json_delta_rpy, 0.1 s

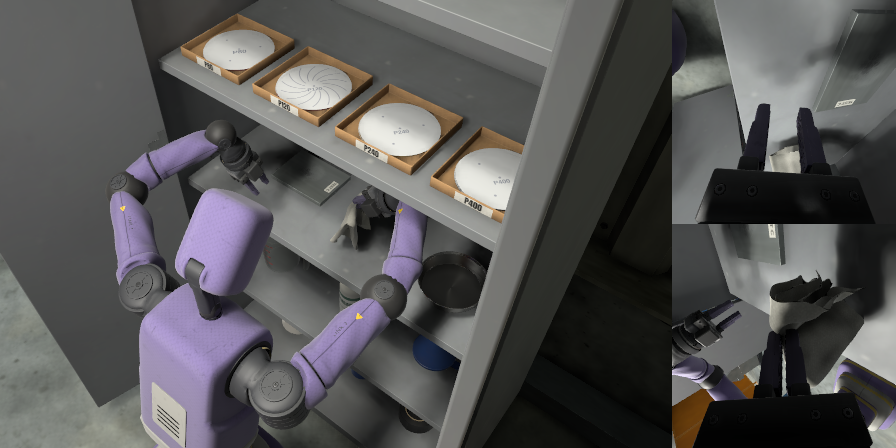R 532 14 127, 4 75 -66, 5 -66 -75, 3. L 463 253 84, 31 -19 -93, 95 -2 32, 24. Camera -225 -531 1110, 51 42 -75, 63 -78 0

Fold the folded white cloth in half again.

{"right": {"position": {"x": 0.2, "y": 0.5, "z": 0.9}, "rotation": {"roll": 0.3, "pitch": 0.2, "yaw": 0.0}, "grip": 0.08}}
